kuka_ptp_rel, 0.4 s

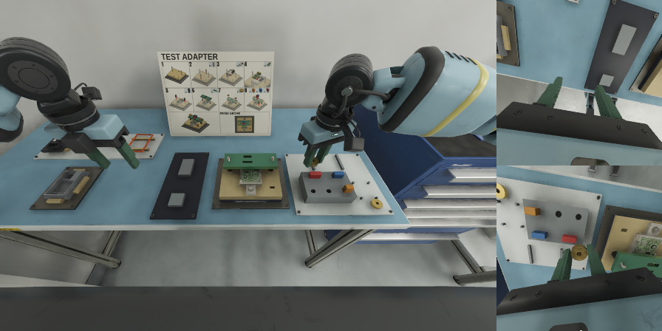R joints 123 40 -91 105 -84 92 -136, 492 -178 971, 0 0 -100, -36 93 0, 29. L joints 121 62 -82 113 96 -100 -128, 455 314 1002, 0 1 -100, 1 -100 -1, 62. Torso joints 406. Base. Head 0 50. Camera 191 0 1307, 64 0 -77, 0 -100 0

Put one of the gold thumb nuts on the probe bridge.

R: PTP_REL {A1 -0.46, A2 -17.52, A3 1.26, A4 -11.61, A5 -0.05, A6 0.37, A7 -5.97}
R: GRIP(0.0)
L: PTP_REL {A1 0.08, A2 0.00, A3 0.04, A4 0.02, A5 0.05, A6 -0.06, A7 0.03}
